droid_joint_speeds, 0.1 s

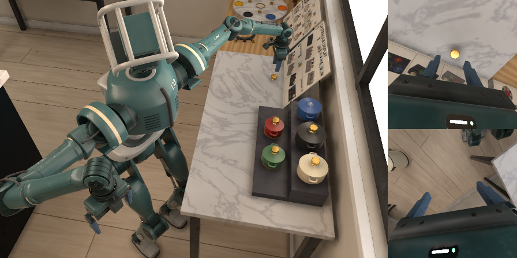R joints 53 92 -20 126 -68 115 -140, 275 -381 325, 0 0 -100, 0 100 0, 110. L joints 69 96 -96 43 112 -74 -16, 181 790 100, 0 -1 -100, -65 76 -1, 56. Torso joints 404. Base. Camera 737 -598 1216, -41 52 -75, 78 63 1

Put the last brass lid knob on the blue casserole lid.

[0.00, 0.00, 0.00, 0.01, 0.00, 0.00, 0.01, 0.00, -0.22, -0.23, -0.37, -0.35, 0.61, 0.27, -0.13, 0.49, 0.000, 0.000, 0.000, 0.00]
